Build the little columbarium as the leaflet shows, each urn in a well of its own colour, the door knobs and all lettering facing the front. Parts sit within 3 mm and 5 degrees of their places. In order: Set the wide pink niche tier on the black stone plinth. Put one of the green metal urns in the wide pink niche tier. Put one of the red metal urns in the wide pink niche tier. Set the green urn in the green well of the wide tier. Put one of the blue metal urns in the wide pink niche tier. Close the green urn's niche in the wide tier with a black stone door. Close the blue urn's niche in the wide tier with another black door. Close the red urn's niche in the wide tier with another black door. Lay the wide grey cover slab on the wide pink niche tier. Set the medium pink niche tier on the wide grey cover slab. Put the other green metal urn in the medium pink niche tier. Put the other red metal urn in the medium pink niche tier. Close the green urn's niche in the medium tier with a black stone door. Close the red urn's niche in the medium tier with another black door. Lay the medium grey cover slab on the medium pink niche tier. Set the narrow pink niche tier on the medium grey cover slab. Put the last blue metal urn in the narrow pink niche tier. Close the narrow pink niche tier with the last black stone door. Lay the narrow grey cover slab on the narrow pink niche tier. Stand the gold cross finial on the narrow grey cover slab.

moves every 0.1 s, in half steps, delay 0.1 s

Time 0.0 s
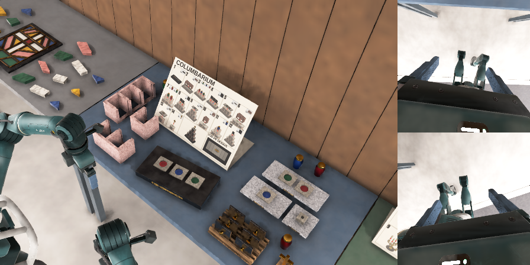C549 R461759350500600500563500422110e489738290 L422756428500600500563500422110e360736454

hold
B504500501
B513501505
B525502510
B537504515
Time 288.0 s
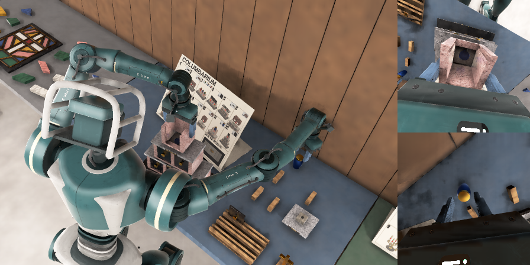C549 R614808491500600500551500414047e562752437 L493756475500600500414500551088e421696494

L500500498
hold
L498500500
hold
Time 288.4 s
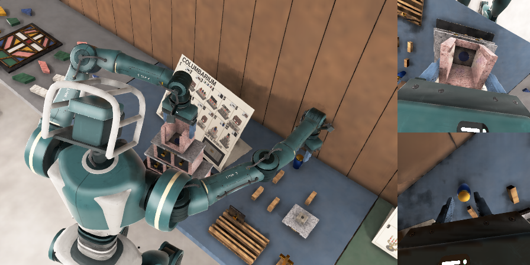C549 R614808491500600500551500414047e562752437 L493757475499600500414499551088e421696494

L500498500
L500498500
L500500500
L500500500
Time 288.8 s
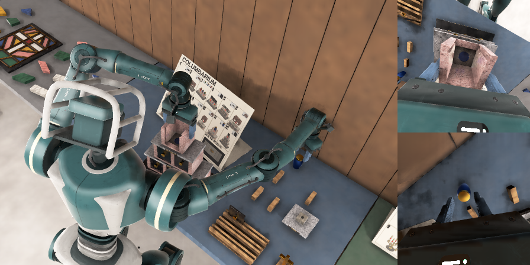C549 R614808491500600500551500414047e562752437 L493757475499600500414499551088e421696494

L500500500
hold
L500498500
L500500500
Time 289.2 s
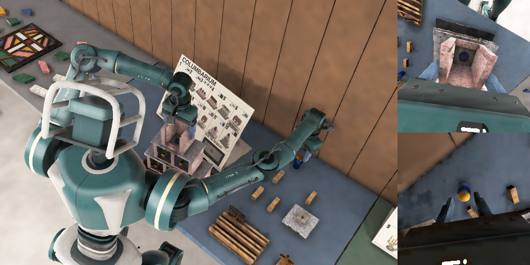C549 R614808491500600500551500414047e562752437 L493758475499600500414499551088e421697494

hold
L498500500
L498500500
L498502500
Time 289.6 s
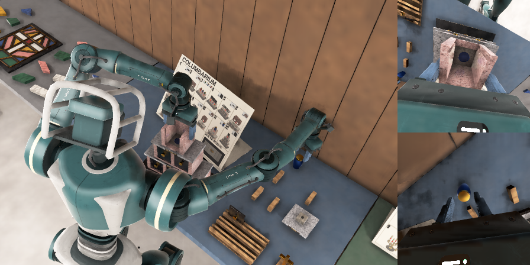C549 R614808491500600500551500414047e562752437 L493759475500600500414500551088e421697494

hold
L500496500500500500500
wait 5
L500496500500500500516
L500500500
hold
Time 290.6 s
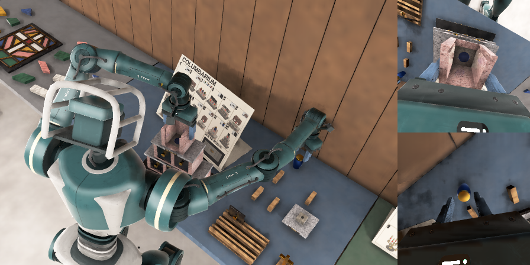C549 R614808491500600500551500414047e562752437 L493759475500600500414500551089e421697494

hold
R500500500500500500503
R500502500 L498496500
R500506500500500500493 L498486498
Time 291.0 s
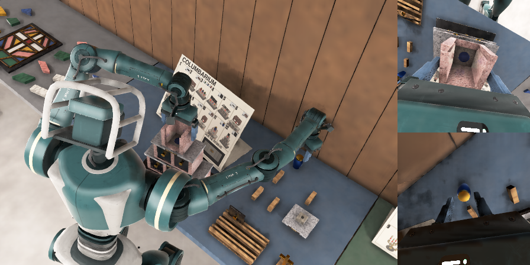C549 R614808491500600500551501414050e562752437 L493759475500600500414500551104e421697494

R500512500 L500468500
R500518500500500500493 L500450500
R500518500 L492440506
R500512502500500498492 L483442513
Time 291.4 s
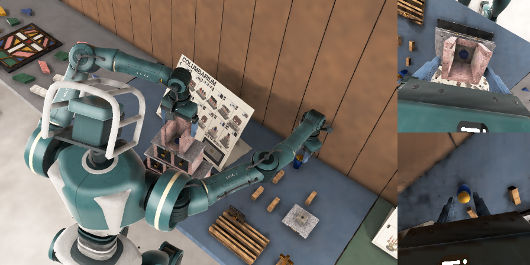C549 R614810491500600500551500414043e562753437 L493752475500600500414500551104e420695493

R500508502 L469456524
R500504500500500500492 L454478536
L446492543
R500498500500500500492 L443498547
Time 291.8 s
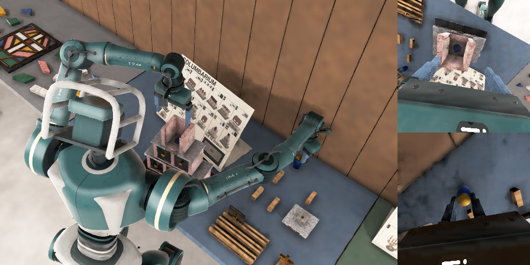C549 R614812491500600500551500414029e562754437 L486743480500600500414500551104e413693495

L445498545
L446498543
L446502543
L446508543e445508515
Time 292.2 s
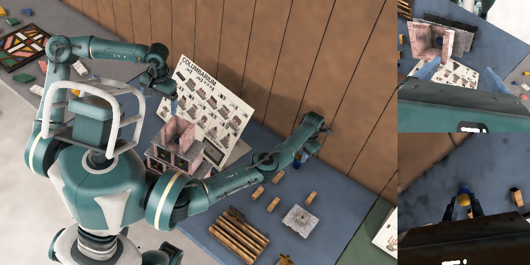C549 R614812491500600500551500414028e562754437 L474742490500600500414500551104e400694501

L443514545
L444518541
L444522543
L446522543
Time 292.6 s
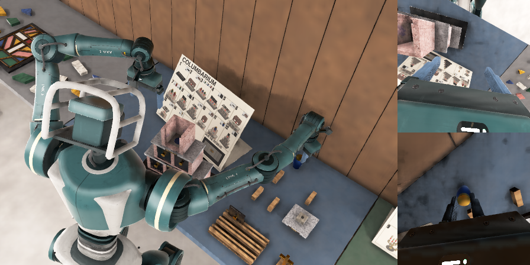C549 R614812491500600500551500414028e562754437 L462745499500600500414500551104e387697505

L448522541
L448520543
R498500500 L448520543
L446520541e450520503
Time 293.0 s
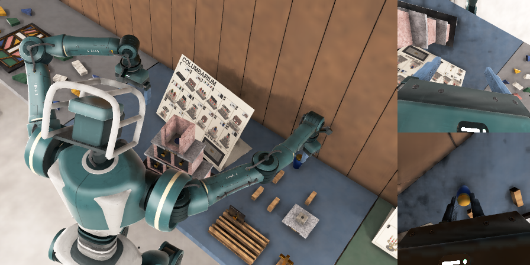C549 R614812491500600500551500414028e562754437 L450750509500600500414500551104e376703508

L444520541
L444520539
L446522539
L450520537
